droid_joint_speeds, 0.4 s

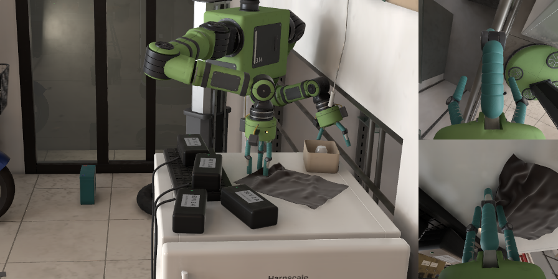R joints 80 83 -94 121 -98 79 72, 363 -362 868, 0 0 -100, 56 83 0, 38. L joints -31 11 -5 144 1 -84 12, 317 213 776, 48 0 -88, 0 -100 0, 102. Torso joints 711. Camera 1345 -1821 1513, -59 75 -31, 78 63 3

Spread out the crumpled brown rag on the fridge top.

[0.13, 0.20, 0.17, 0.19, 0.18, 0.24, -0.03, 0.56, 0.00, 0.00, 0.00, 0.00, 0.00, 0.00, 0.00, 0.00, 0.000]
